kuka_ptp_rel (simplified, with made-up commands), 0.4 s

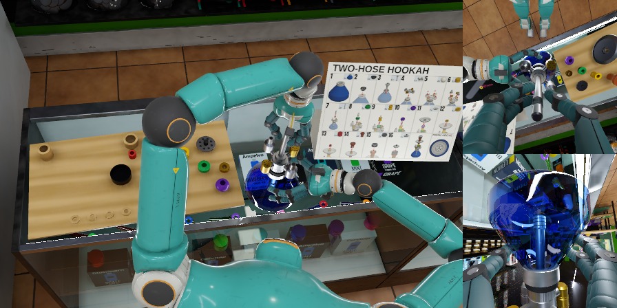R joints 62 56 -52 117 102 -36 -118, 408 32 87, 8 91 -42, -100 8 -2, 90, tips 0 -52 147, 12 62 148, -12 48 147. L joints 152 42 -121 84 -31 82 137, 409 48 273, 0 0 -100, 4 100 0, 14, tips 0 16 146, 12 -15 146, -12 -15 147. Torso joints 486. Base. Camera -257 95 1190, 54 6 -84, 22 -97 7

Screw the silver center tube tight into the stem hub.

R: GRIP(75.2)
L: PTP_REL {A1 1.75, A2 -0.81, A3 -2.69, A4 0.62, A5 1.75, A6 -1.30, A7 11.13}
L: GRIP(5.6)
L: SET_thumb({thumb_x 0.0, thumb_y -1.4, thumb_z 0.0})
L: SET_index({index_x 0.0, index_y 1.4, index_z 0.0})
L: SET_middle({middle_x 0.0, middle_y 0.8, middle_z 0.0})
